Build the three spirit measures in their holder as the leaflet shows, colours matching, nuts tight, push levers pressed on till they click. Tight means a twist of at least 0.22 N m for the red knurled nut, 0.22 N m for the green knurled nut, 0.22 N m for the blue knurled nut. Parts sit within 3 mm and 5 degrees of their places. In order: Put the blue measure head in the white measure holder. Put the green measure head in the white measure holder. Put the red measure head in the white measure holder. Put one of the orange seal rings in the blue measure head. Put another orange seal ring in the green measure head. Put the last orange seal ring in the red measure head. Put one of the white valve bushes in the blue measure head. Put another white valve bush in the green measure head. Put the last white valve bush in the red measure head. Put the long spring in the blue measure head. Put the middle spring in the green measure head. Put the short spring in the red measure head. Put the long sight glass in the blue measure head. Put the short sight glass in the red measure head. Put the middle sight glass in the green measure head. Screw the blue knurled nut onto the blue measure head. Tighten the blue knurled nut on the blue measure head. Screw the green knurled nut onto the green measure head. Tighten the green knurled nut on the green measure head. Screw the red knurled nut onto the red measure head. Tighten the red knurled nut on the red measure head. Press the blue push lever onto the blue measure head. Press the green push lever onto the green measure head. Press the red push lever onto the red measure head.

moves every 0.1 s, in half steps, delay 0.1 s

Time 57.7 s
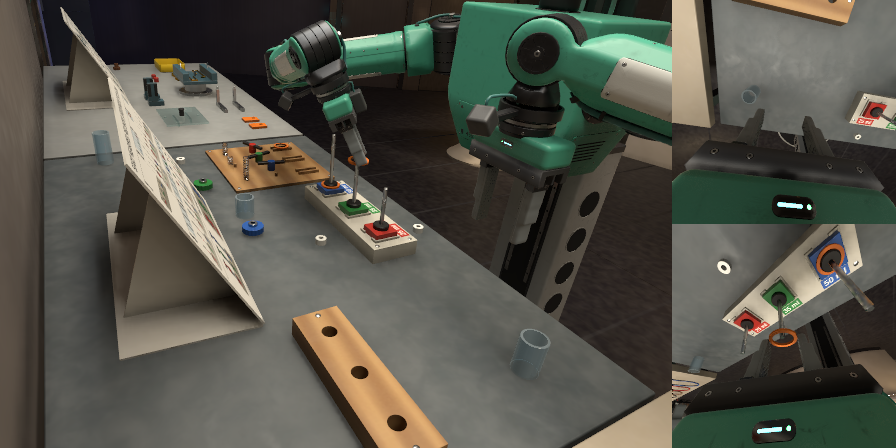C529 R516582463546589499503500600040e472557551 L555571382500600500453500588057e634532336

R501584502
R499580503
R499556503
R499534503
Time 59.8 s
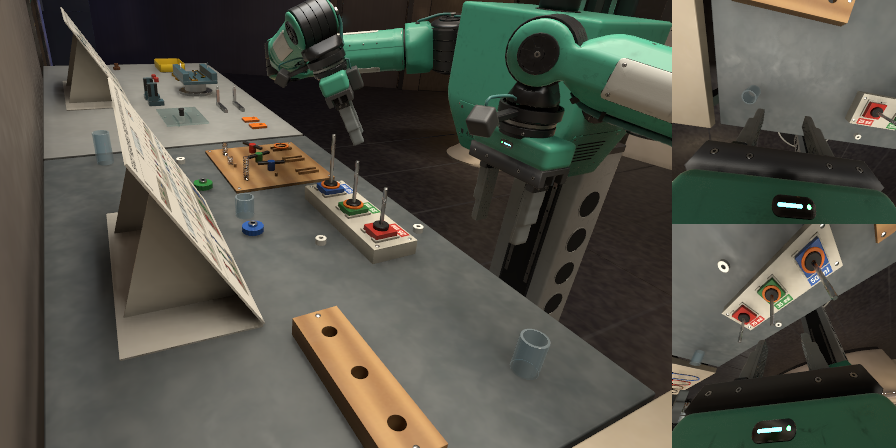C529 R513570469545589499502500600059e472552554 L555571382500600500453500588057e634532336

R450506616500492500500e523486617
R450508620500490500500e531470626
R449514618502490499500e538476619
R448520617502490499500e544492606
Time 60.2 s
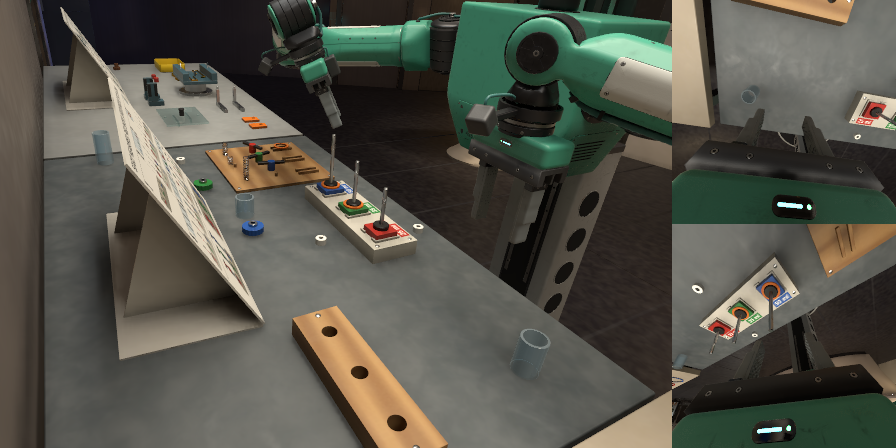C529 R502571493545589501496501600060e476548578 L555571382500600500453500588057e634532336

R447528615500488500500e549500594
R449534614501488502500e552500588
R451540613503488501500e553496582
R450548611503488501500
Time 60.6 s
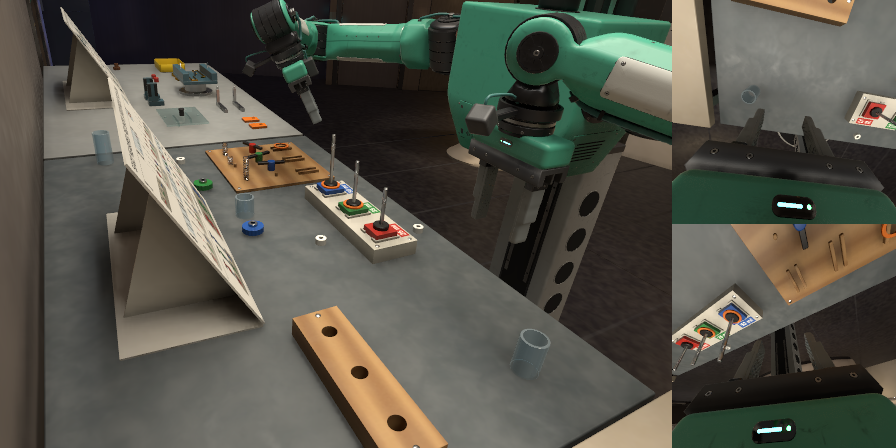C529 R491577517545589505488501599060e487547601 L555571382500600500453500588057e634532336

R452554607500490500500
R449558607500490500500
R451560606501490502500
R452562600501492502500
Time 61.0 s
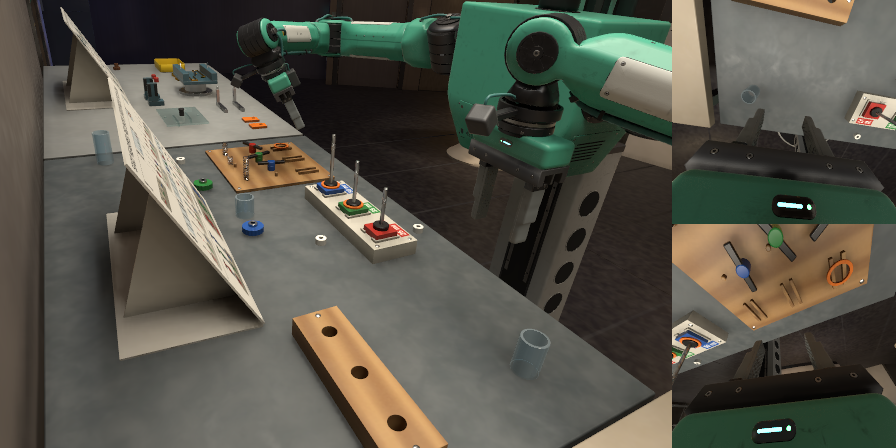C529 R480589540545589508480501598060e499546616 L555571383500600500453500588057e634532336

R458558594501494502500
R464548584
R473534560
R482524536
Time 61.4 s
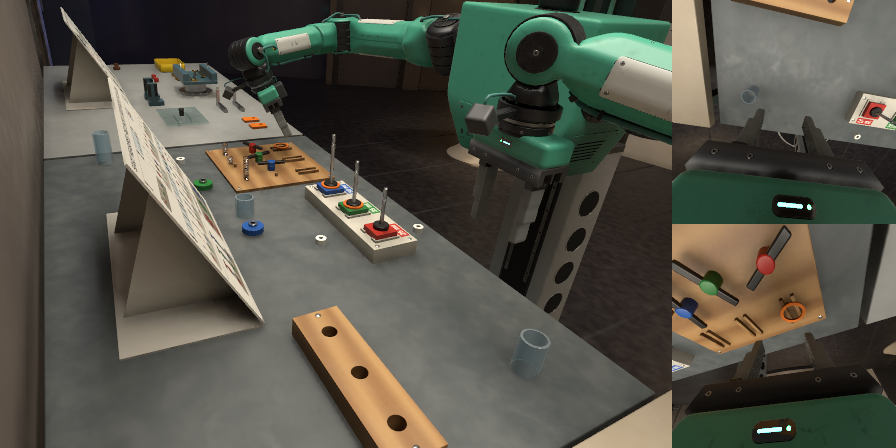C529 R471601559545589510477501597060e507544623 L555571383500600500453500588057e634532336

R493512516
hold
hold
hold
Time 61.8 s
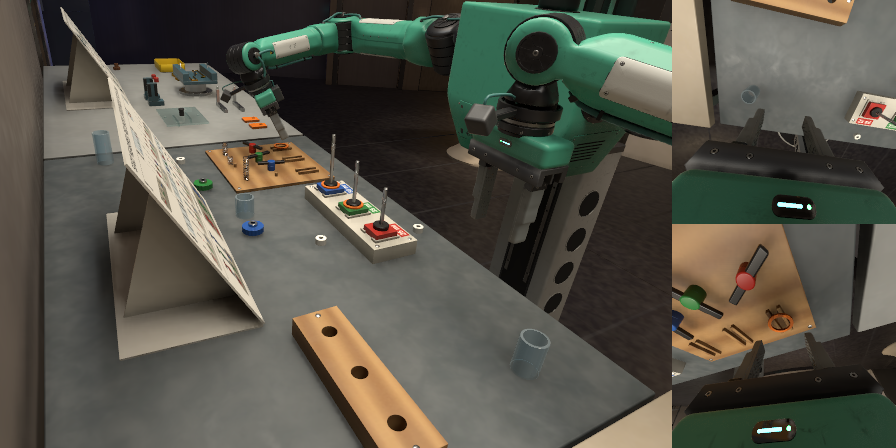C529 R469603562544589510477500597060e508543624 L555571383500600500453500588057e634532336

hold
hold
hold
R502498496
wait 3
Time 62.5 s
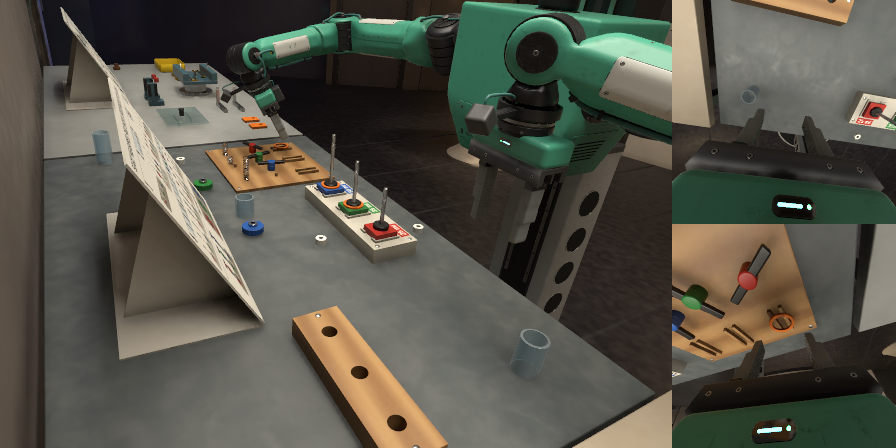C529 R469603562544589510477500597060e508544624 L555571383500600500453500588057e634532336

R500514500
R499532498
R501540497
R501536497
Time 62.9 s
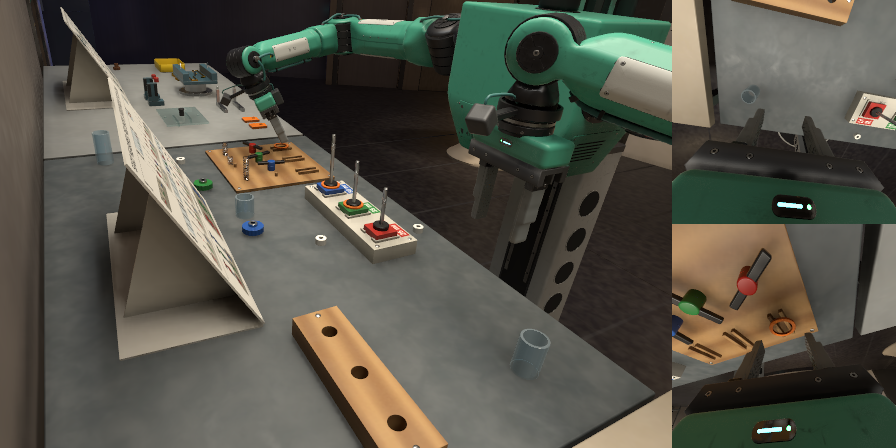C529 R469606561544589510477500597060e507545624 L555571383500600500453500588057e634532336

R502522499
hold
hold
R503498501500500500487
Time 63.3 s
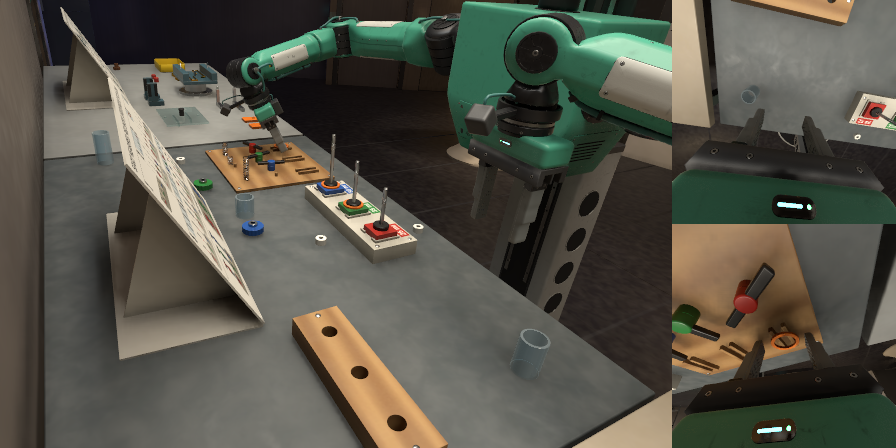C529 R469612561544589510477500597060e507546623 L555571383500600500453500588057e634532336

hold
hold
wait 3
R502498499500500500460
R502498499500500500460
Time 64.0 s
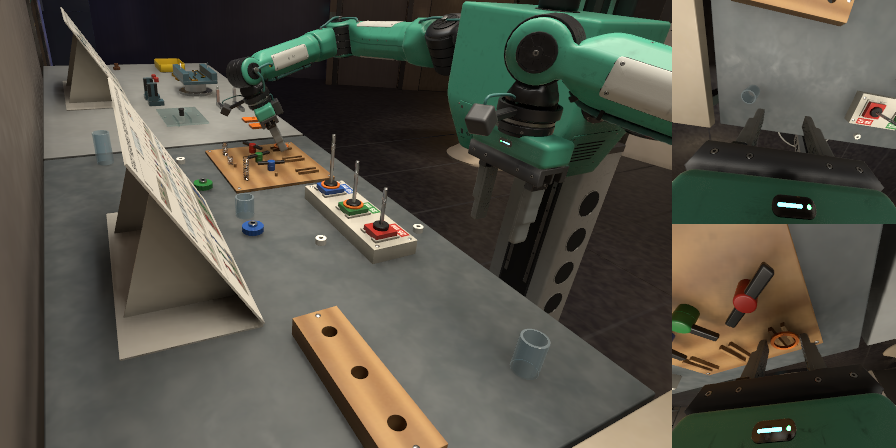C529 R469612561544589510477500597047e507546623 L555571383500600500453500588057e634532336

R500498500501500502460
R501498502501500502490
R503498501500500500490
R503498501500500500490
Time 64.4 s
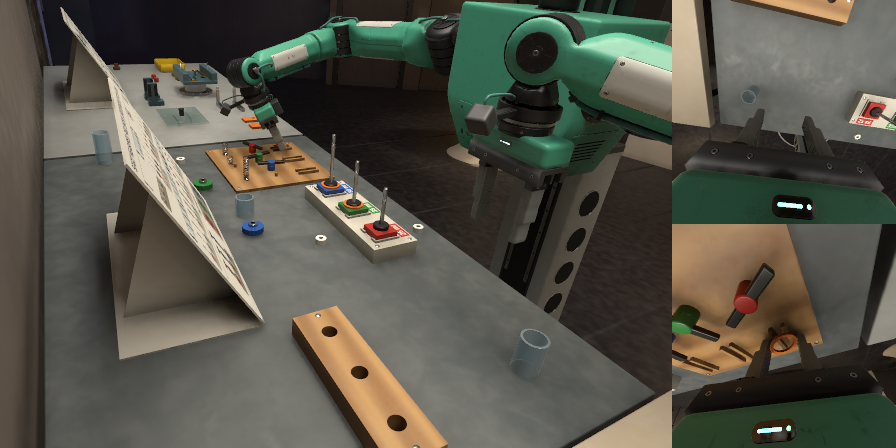C529 R469612561544589511477500597038e507546623 L555571383500600500453500588057e634532336

hold
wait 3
R502478499
R504454495
R515430482
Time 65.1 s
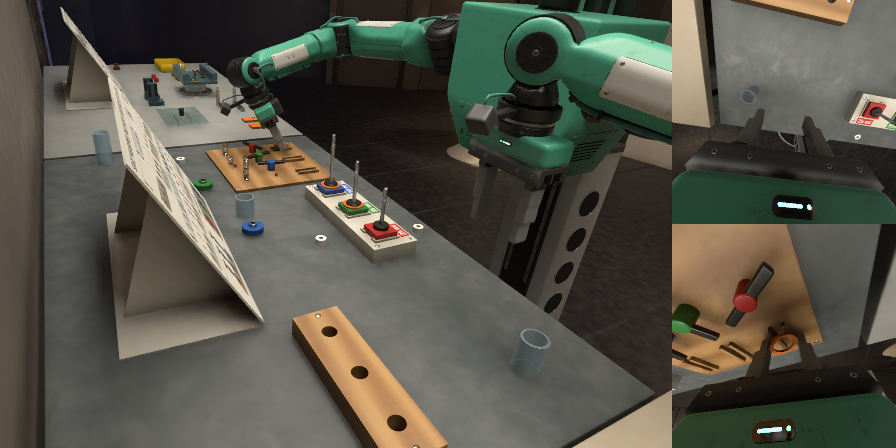C529 R469610561544589511477500597038e507546623 L555571383500600500453500588057e634532336

R534422463
R556434437e488494491
R575456414e472500477
R582470403
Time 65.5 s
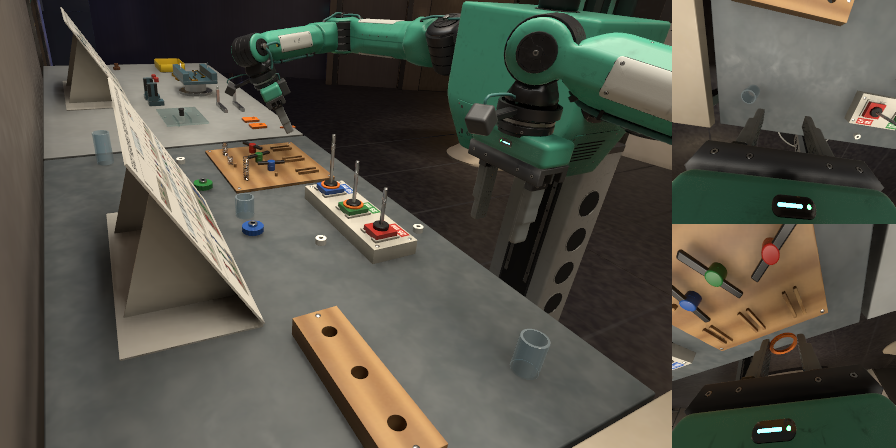C529 R475596554543589511477500597038e506544623 L555571383500600500453500588057e634532336

R582474400499500498500
R582476400
R581476401
R579476398
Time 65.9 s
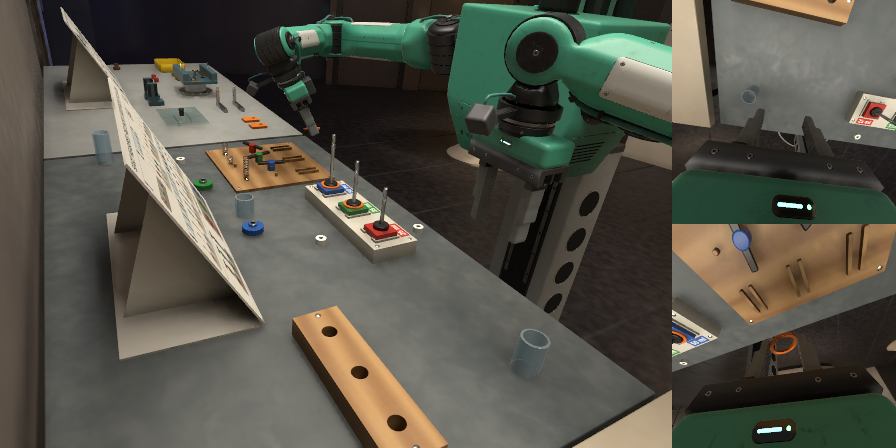C529 R492590533544589511477499597038e498546615 L555571382500600500453500588057e634533336

R575474391
R571474384
R563474379e432516370
R557474376e439510362
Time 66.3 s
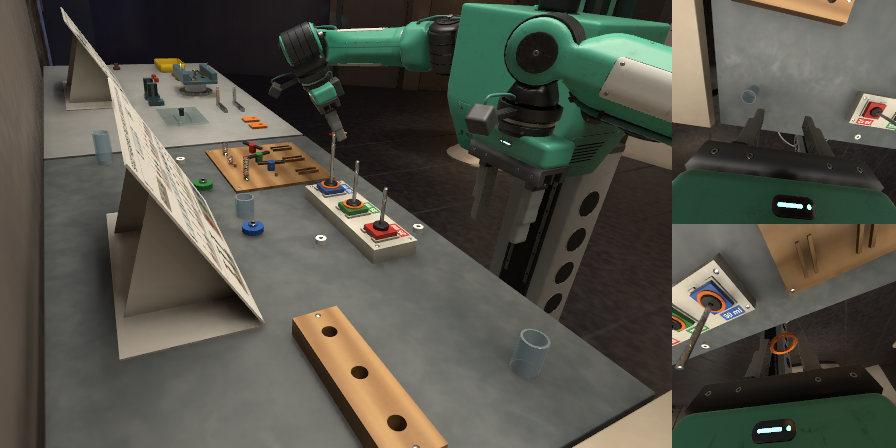C529 R508585510544589511477499597038e484552596 L555571382500600500453500588057e634533336

R550474377e450506360
R543476377e461504356
R537474374e472500354
R530474371e482490355
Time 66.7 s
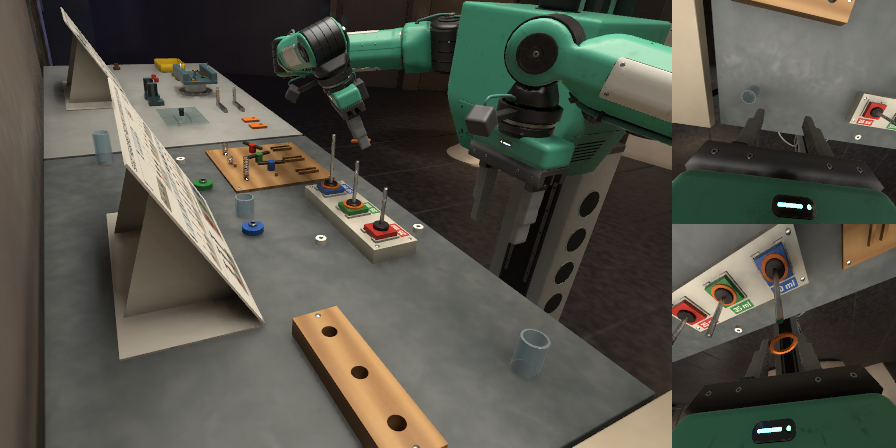C529 R519580484544589511477499597038e473553566 L555571382500600500453500588057e634532336

R523472370
R521474371
R521480378
R517504404
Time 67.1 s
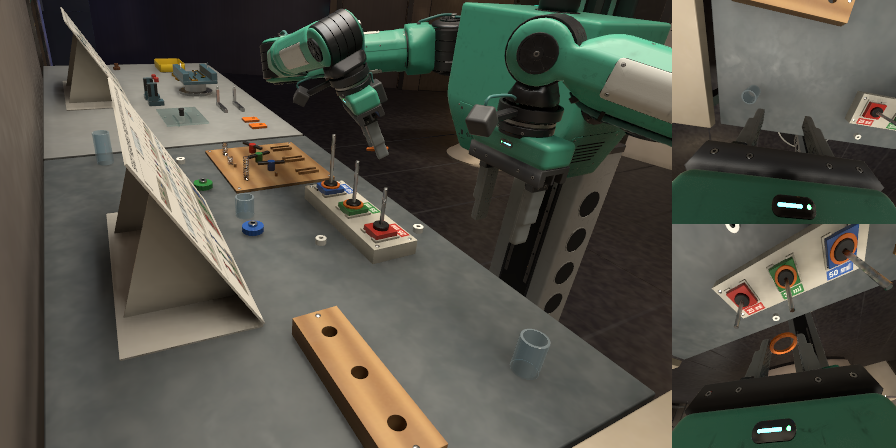C529 R524574456544589512477499597038e472550535 L555571382500600500453500588057e634532336

R513528432
R506542466
R502538487
R499522498
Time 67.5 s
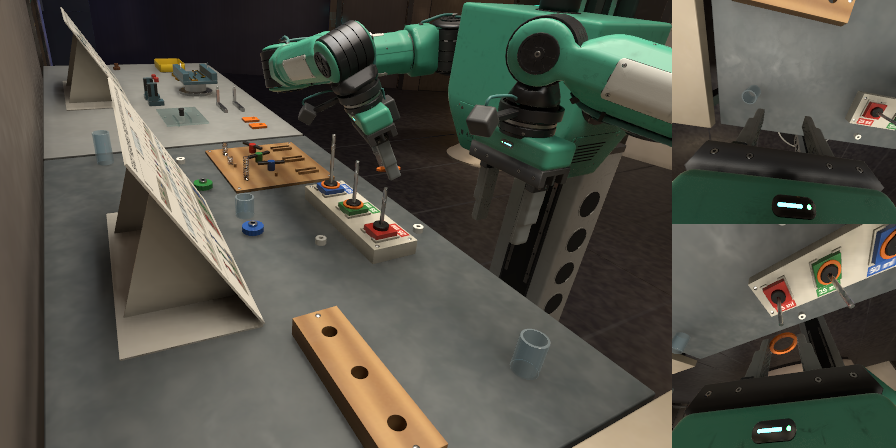C529 R527578441544589511477499597038e475551521 L555571382500600500453500588057e634532336

hold
hold
hold
hold
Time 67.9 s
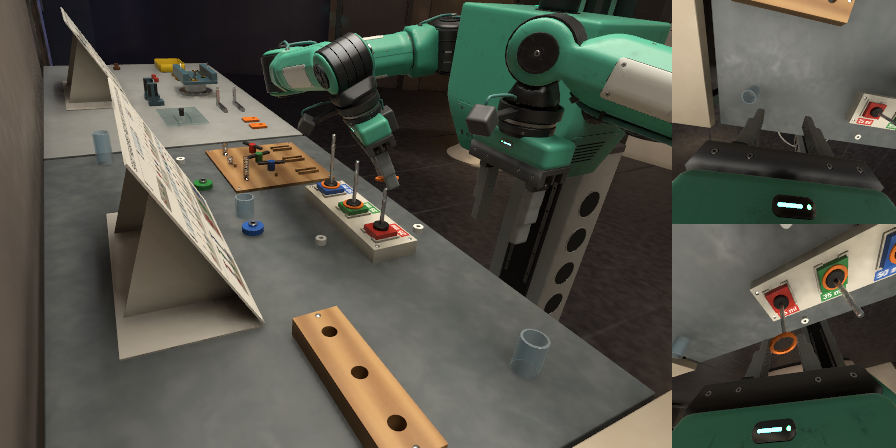C529 R527581440544589511477500597038e475553521 L555571382500600500453500588057e634532336

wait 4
R501500506
hold
R500498504
hold
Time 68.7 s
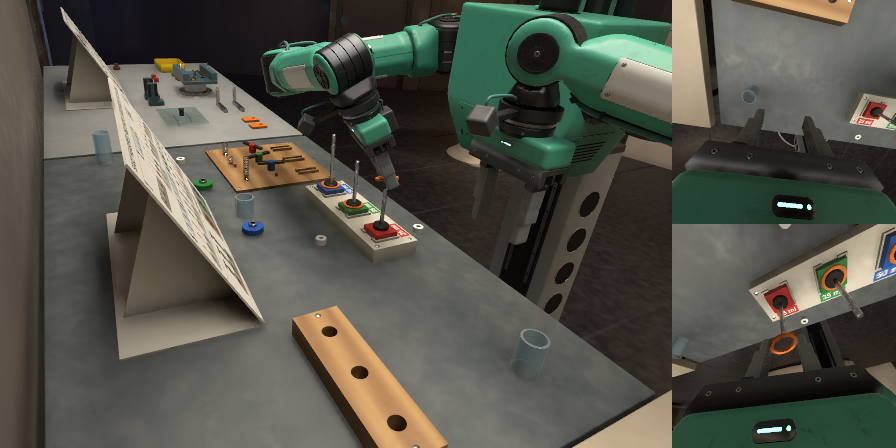C529 R527582441544589511477500597038e475553521 L555571382500600500453500588057e634532336

hold
R503516505
R504534507
R500556504
R500568500
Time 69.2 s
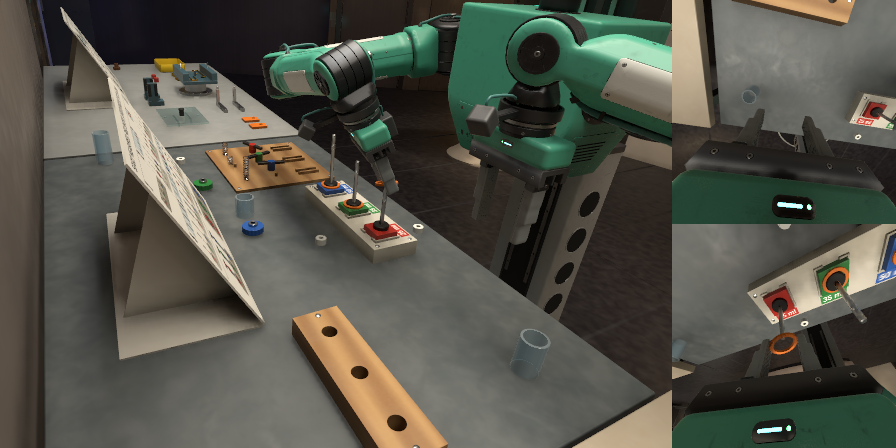C529 R527585441544589511477500597038e475555522 L555571382500600500453500588057e634532336

R502574499
R503566501
R501546502
R502526503
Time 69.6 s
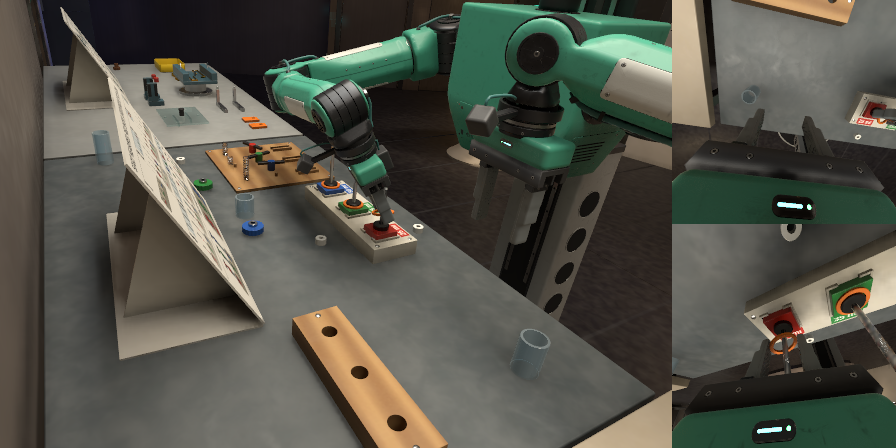C529 R527600441544589511477500597038e477563523 L555571382500600500453500588057e634532336

R501510502
R502506503498500501514
R502506503500500500512
hold
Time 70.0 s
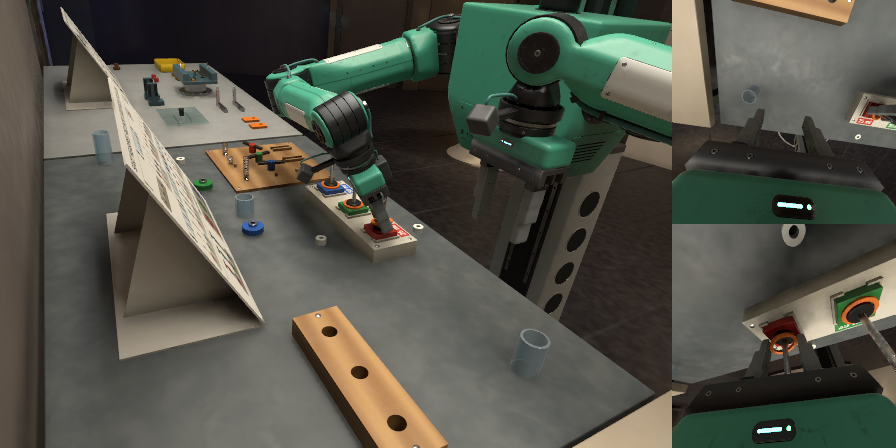C529 R527603441544589511477500597048e477565524 L555571382499600500453500588057e634532336

R501496502
hold
hold
hold
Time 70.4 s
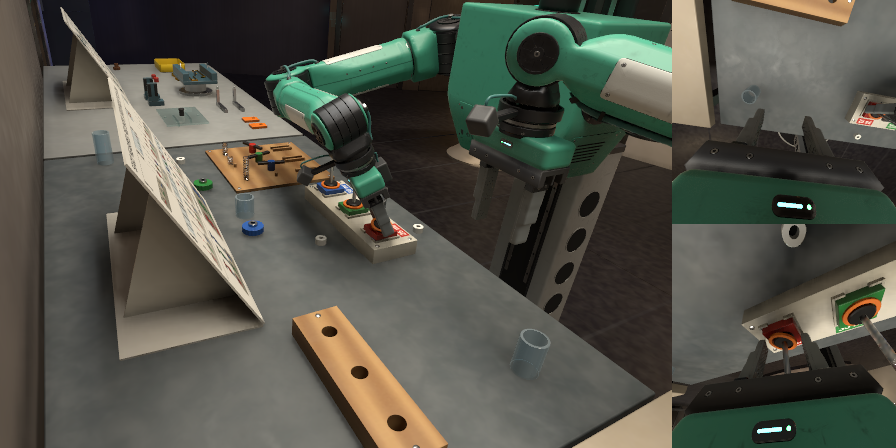C529 R527604441544589511477499597050e477565524 L555571382500600500453500588057e634532336

hold
R500498504498500501460
R500498504498500501460
R500500504500500500460
R499500503500500500490
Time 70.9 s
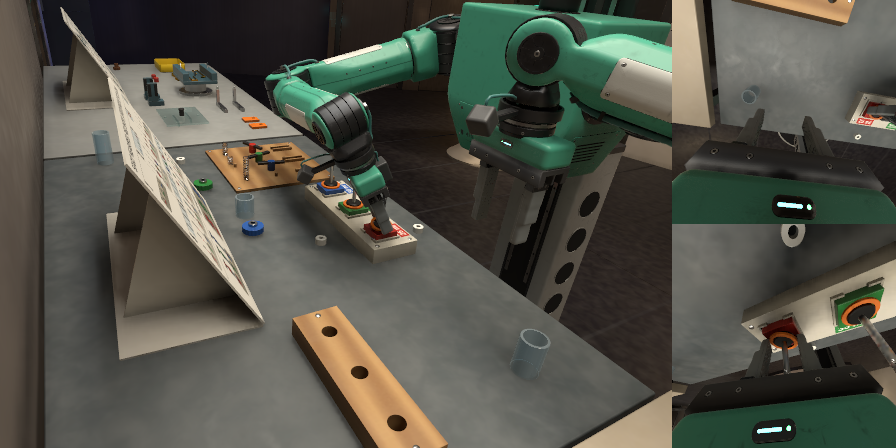C529 R527604441544589510477500597038e477565524 L555571382500600500453500588057e634532336

R499500503500500500490
R502498503500500500490
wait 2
R501498502500500500514
R501498502500500500512
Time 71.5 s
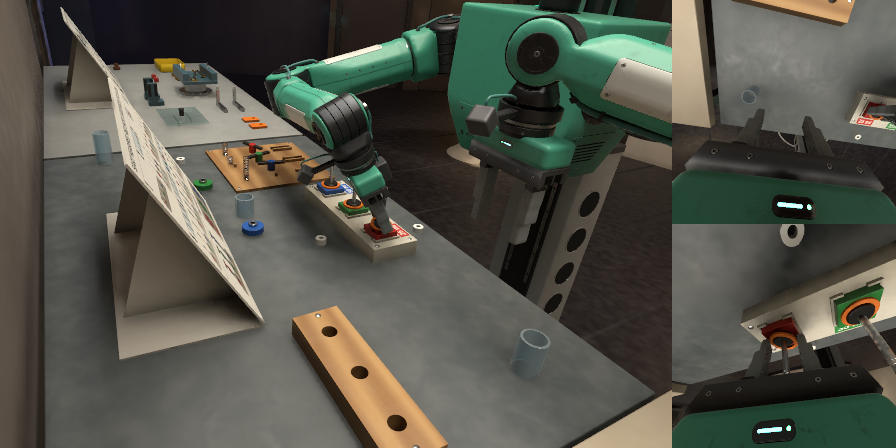C529 R527604441544589511477500597038e477565524 L555571382500600500453500588057e634532336

hold
hold
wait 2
R500480504
R501456506
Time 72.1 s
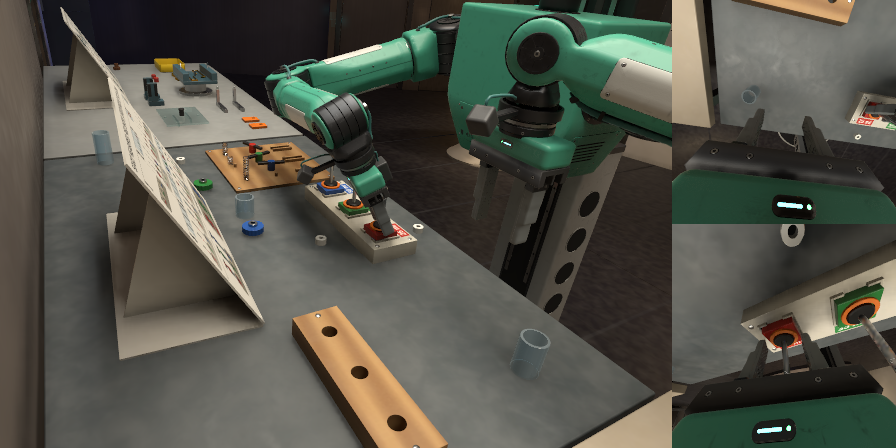C529 R527604441544589511477500597050e477565524 L555571382500600500453500588057e634532336

R502426503
R501406502e490444487
R499392503e490438487
R492392507500500500490
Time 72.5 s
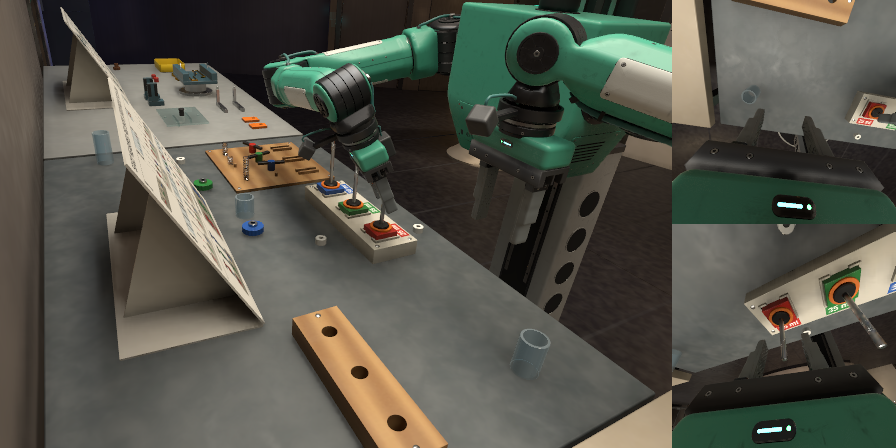C529 R527590441544589511477500597050e475557523 L555571382500600500453500588057e634532336

R472414524
R450444541500504500500e483450550
R425482561499508498500e482462583
R407510571499510498500e486490599
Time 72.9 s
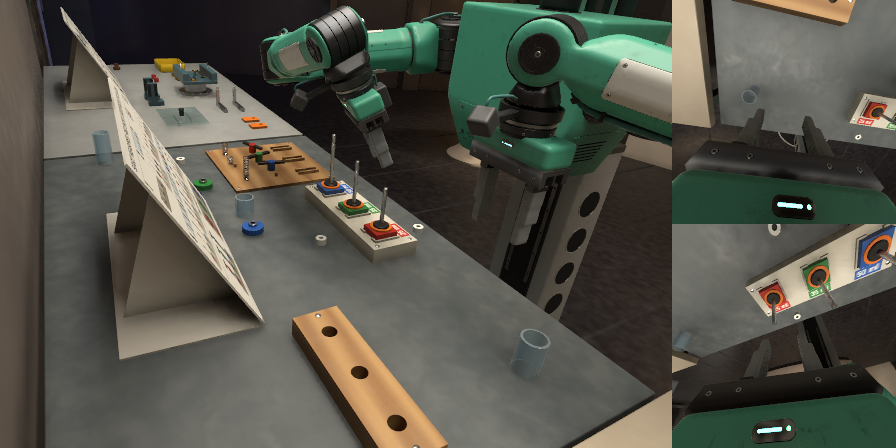C529 R522572445544589510478500598040e473546527 L555571382500600500453500588057e634532336

R402528577500512500500e493510602
R403530579500512500500e500514593
R399528581500514500500e504510597
R399528581501516502500
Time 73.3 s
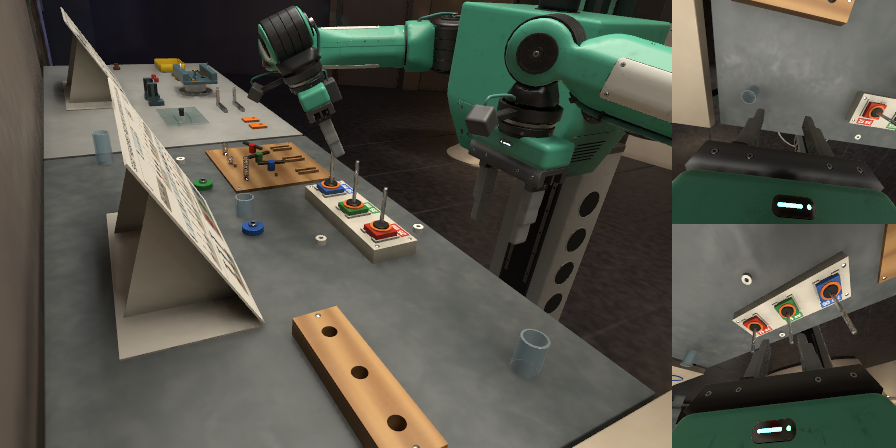C529 R501576461545589506486500599040e471546549 L555571382500600500453500588057e634532336

R399530581501516502500
R399532581500516500500
R398536579500518500500
R398534579501518502500
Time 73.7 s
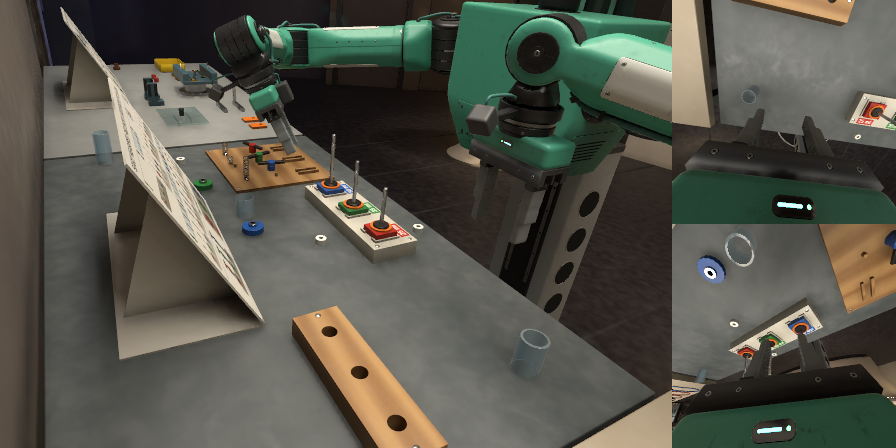C529 R479583477546589500498501600040e473548568 L555571382500600500453500588057e634532336

R398532579501516502500
R400528578501516502500
R397526577501518502500e508496525
R397526577500516500500e505494516
